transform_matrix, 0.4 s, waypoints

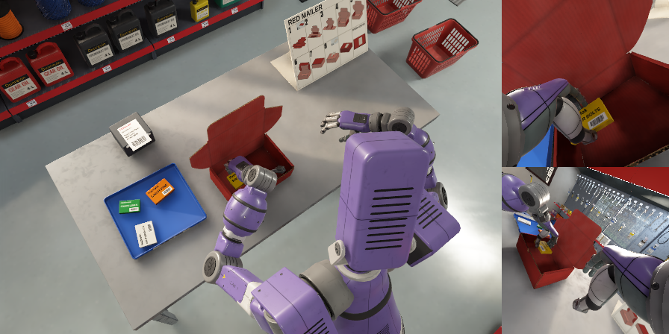R 401 -303 211, 28 20 -94, 76 56 34, 58, tips 15 11 125, 21 83 125, 4 83 125, -13 84 122. L 497 -1 78, 3 0 -100, -100 -2 -3, 50, tips 15 -13 124, 21 -78 125, 4 -78 125, -13 -78 121. Base. Camera 89 331 1235, 32 -29 -90, -58 -81 6
right matrix: -0.592 0.757 0.278 0.401 0.806 0.556 0.203 -0.303 -0.001 0.344 -0.939 0.211; gripper: 0.058; thumb: 0.015 0.011 0.125; index: 0.021 0.083 0.125; middle: 0.004 0.083 0.125; ring: -0.013 0.084 0.122
left matrix: 0.016 -0.999 0.034 0.497 -1.000 -0.016 0.002 -0.001 -0.001 -0.034 -0.999 0.078; gripper: 0.050; thumb: 0.015 -0.013 0.124; index: 0.021 -0.078 0.125; middle: 0.004 -0.078 0.125; ring: -0.013 -0.078 0.121
base: 0.000 0.000 0.000

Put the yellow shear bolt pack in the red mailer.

right thumb: 0.015 0.011 0.124; index: 0.020 0.083 0.125; middle: 0.003 0.084 0.126
left matrix: 0.013 -0.999 0.033 0.497 -1.000 -0.013 0.002 -0.001 -0.001 -0.033 -0.999 0.071; gripper: 0.035; thumb: 0.015 -0.036 0.120; index: 0.021 -0.065 0.123; middle: 0.004 -0.071 0.124; ring: -0.012 -0.075 0.121
